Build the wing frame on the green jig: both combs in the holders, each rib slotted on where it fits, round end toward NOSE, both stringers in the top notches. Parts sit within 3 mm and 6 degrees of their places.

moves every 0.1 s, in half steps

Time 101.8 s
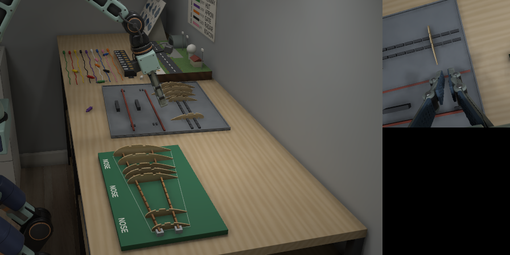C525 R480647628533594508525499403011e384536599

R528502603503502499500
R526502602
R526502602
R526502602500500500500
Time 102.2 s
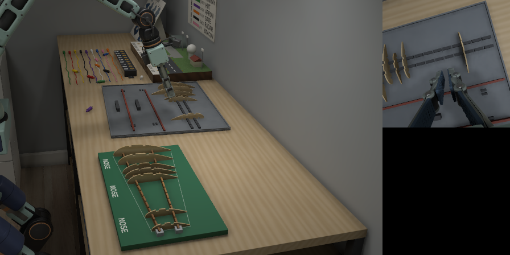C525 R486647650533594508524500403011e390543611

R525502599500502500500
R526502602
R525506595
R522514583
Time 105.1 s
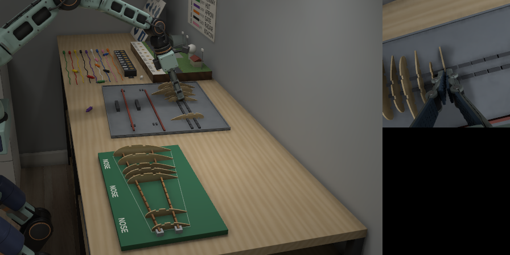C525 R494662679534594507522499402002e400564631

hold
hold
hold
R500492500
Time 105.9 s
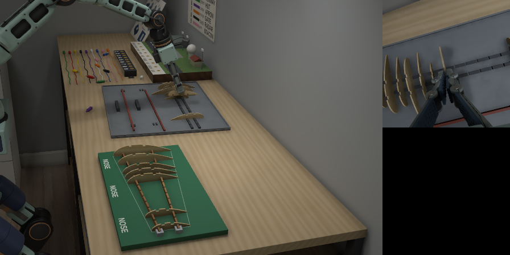C525 R493653676534594507522499403002e399560629

R496450428499500502500
R495462405e479448451
R495472396499498502500e480450447
R494476394e482454443
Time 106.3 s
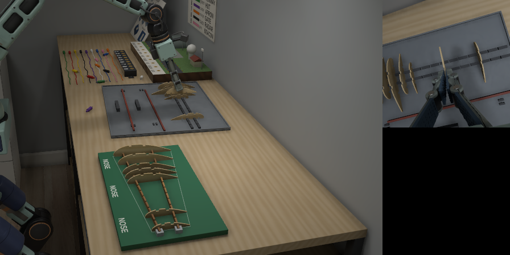C525 R492645656534594508523499403002e394549618

R495480392e482460443
R494482394
R495482392499500502500
R495484392
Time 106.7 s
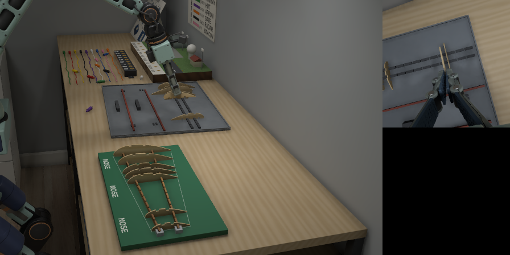C525 R491641636534594508523500403002e390541606

R494486389499498502500
R494488389
R495488392
R495490392500500500500
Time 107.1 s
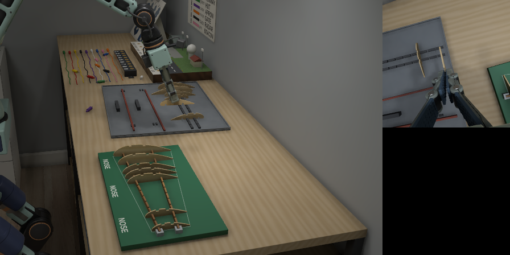C525 R489638609533594508524500403002e387536594

R495492392
R494496389499498502500
R493498391
R495500390
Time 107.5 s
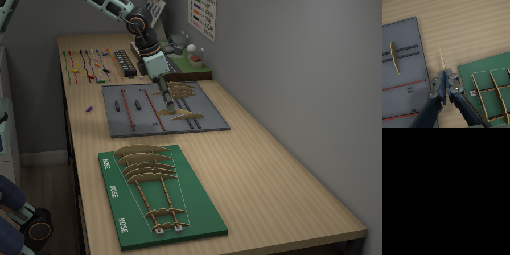C525 R488637585533594509526500403002e385535585

R494500389
R494502389
R494504389500498500500
R495508392
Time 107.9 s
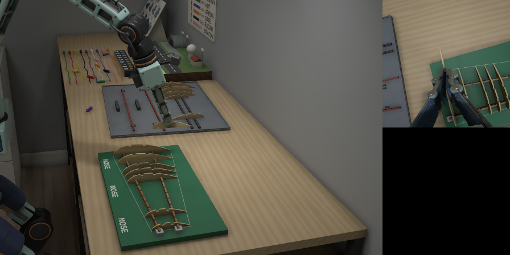C525 R486638562532594509527500404002e386535576

R495510392
R495510390498500499500
R495512392
R495514392
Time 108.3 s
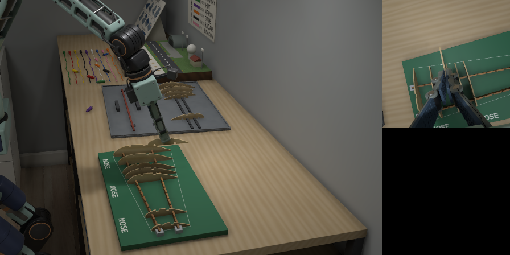C525 R485640541532594509527500404002e389538567

R494516389500498500500
R495518392
R495518392
R494522398
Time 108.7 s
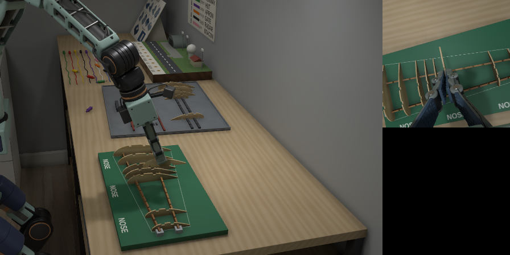C525 R484644514532594510528500404002e393544555

R495528405
R496536421
R498540442
R497536468
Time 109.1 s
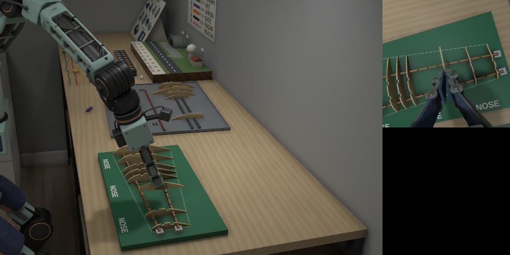C525 R483651500532594510528501404002e397552545

R498530486
R500520496
hold
R500502500
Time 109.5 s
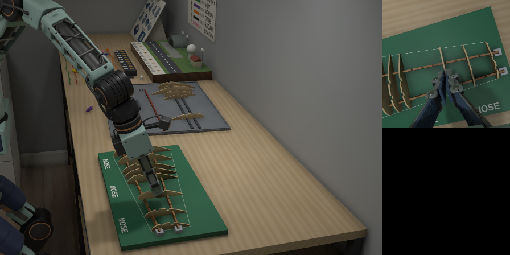C525 R483655498532594509528500404002e398554543

hold
hold
R501504498
R501508498500498500500
R501510498
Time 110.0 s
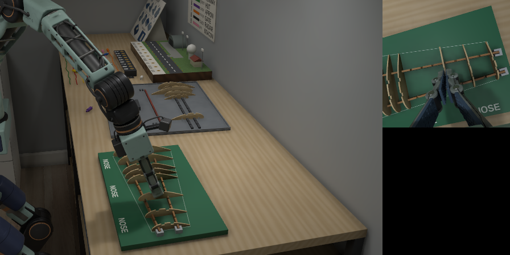C525 R483657498532594510529500404002e398555543

R500512500
R502512501
R500512500
R500510500
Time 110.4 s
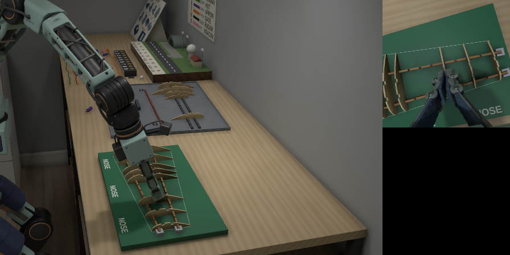C525 R483659498532594509529500404002e399556542

R499510502
hold
hold
hold
R500502500502500501514
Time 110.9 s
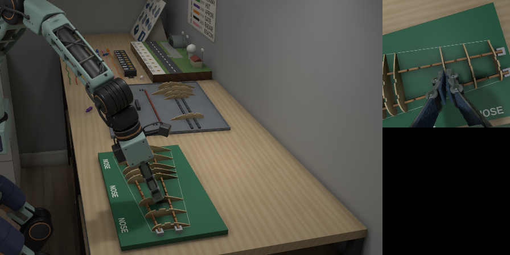C525 R483660498533594509528500404002e399556542

R500502500502500501503
R500494500
R500480500
R500464509
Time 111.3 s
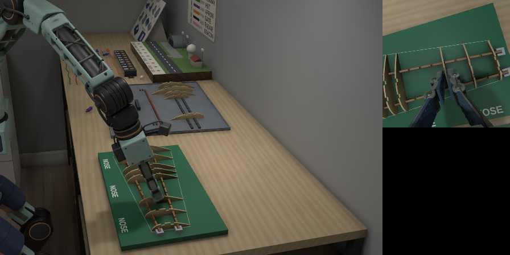C525 R483658498533594510528501404008e398555542

R501454527e492474532
R503456552
R503470580
R503484598
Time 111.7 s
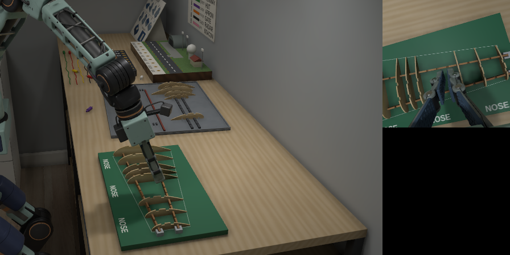C525 R483650509533594510528500404008e396548550

R504492607500500500500
R504498607
R503498605501502498500
R503498609
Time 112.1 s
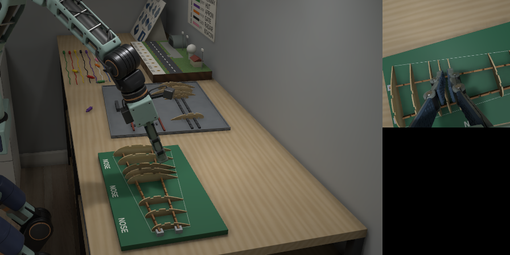C525 R484649532534594510527500404008e392541561

R503498609
R503498609500500500500
R503498609
R504498607501500498500
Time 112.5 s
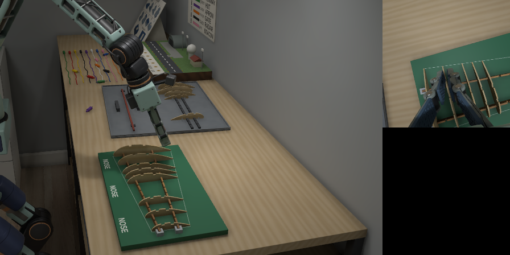C525 R485648556535593509527499404008e389537572

R504498607
R503496609501502498500
R504496607
R505498610
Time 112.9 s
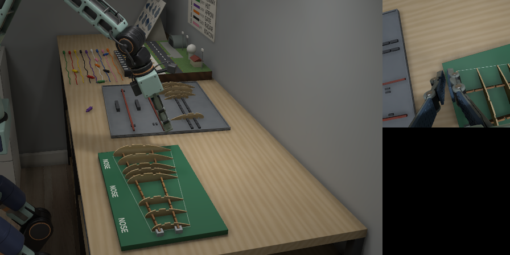C525 R486648579536593509526499403008e387535582

R504498607503500499500
R502498606
R504498607501500498500
R505498610501502498500
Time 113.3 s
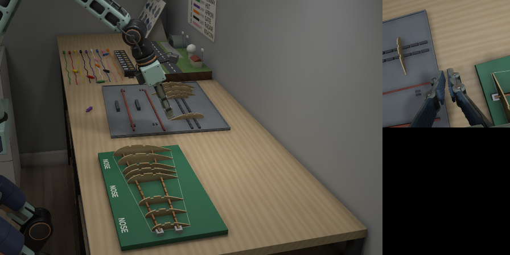C525 R487647603537592510526500403008e387536591

R504498607501502498500
R504498607
R503498609501500498500
R503498609502502496500
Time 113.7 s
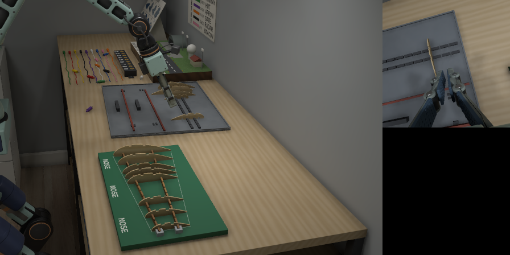C525 R488647623538592510525500403008e387538602

R504496607
R504498605
R504498605501500498500
R503498609
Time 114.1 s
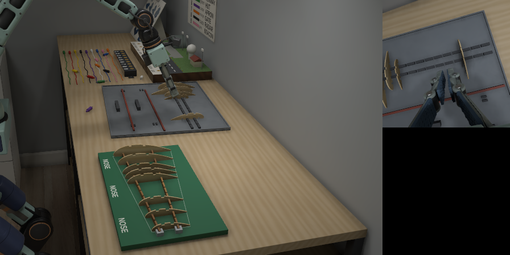C525 R489646650539592510523500403008e388543614

R503498609501500498500
R504500605
R505500610502502496500
R503502603
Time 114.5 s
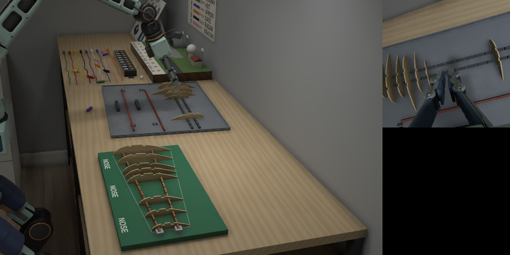C525 R489646673540591509523500403008e390551627

R503506598
R505516579
R503526561
R501532540
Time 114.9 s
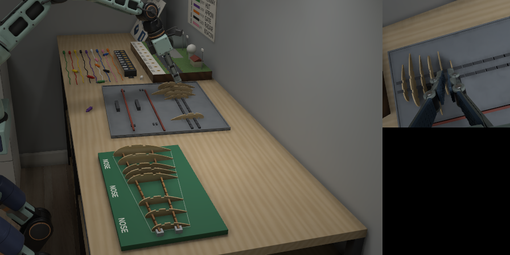C525 R490649691541591509522500403008e392562637

R501528516
R500518504
hold
hold
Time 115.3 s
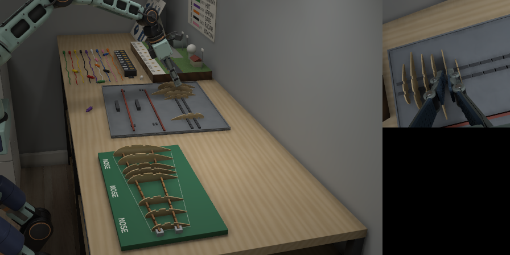C525 R490653694541591509522500403008e393564638

R500500500
hold
R500506500e496502505
R501516498503500499500e498502504
R500526500503498499500e501504503
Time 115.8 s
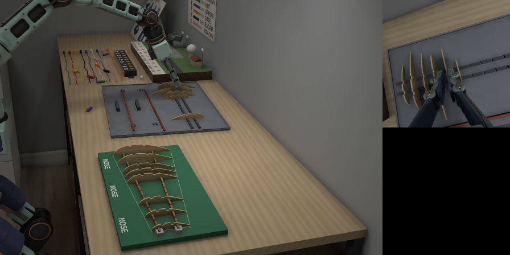C525 R490655694541590510523501403008e393564639

R501530498
R500528500
R498524499
R500514500
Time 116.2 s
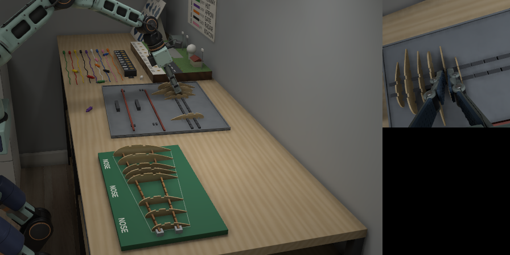C525 R490661693541590511523501403008e393566640

hold
R500502500
hold
hold
R500500500500500500492
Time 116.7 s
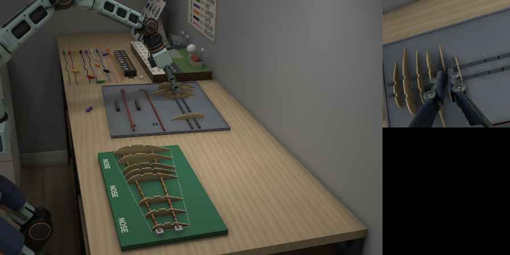C525 R490662693541590511523501403008e393566640

hold
hold
hold
hold
